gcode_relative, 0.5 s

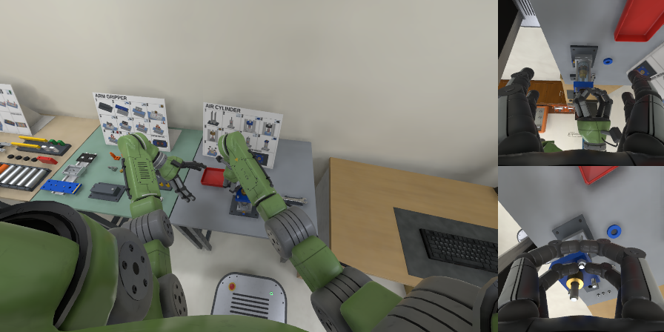R 490 122 152, 0 0 -100, 90 -44 0, 0, tips 18 -7 129, 18 5 129, -18 12 131, -18 -11 131. L 449 281 202, 0 -65 -76, 100 0 0, 126, tips 18 74 147, 18 -74 147, -18 -74 147, -18 74 147. Base. Camera 105 13 839, 58 8 -81, 14 -99 0

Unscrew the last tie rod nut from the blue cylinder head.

T1 G91 G1 X0.0 Y0.0 Z0.0 A0.0 B0.0 C0.0 S14.7
T1 M100 (thumb) 0.0 -6.1 2.0
T1 M100 (index) 0.0 9.3 3.4
T1 M100 (middle) 0.0 7.9 2.9
T1 M100 (ring) 0.0 -9.1 2.9
